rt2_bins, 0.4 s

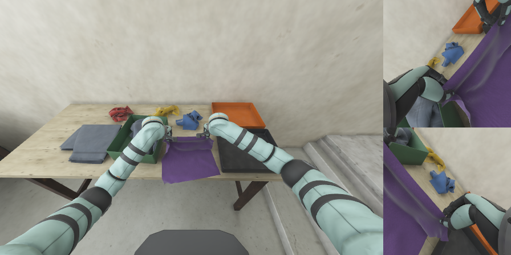R 564 -81 920, -1 -1 -100, 99 12 -1, 0, tips 13 34 103, 18 45 105, 3 45 105. L 542 116 922, 0 -1 -100, -99 11 0, 0, tips 13 -36 103, 17 -46 105, 3 -46 105. Base. Head 0 40. Camera 116 0 1429, 71 0 -70, 0 -100 0

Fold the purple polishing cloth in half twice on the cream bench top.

0 148 125 129 128 127 130 255 128 128 128 128 128 128 128 128 128 148 126 129 128 128 132 255 128 128 128 128 128 128 128 128 128 128 128 128 128 128
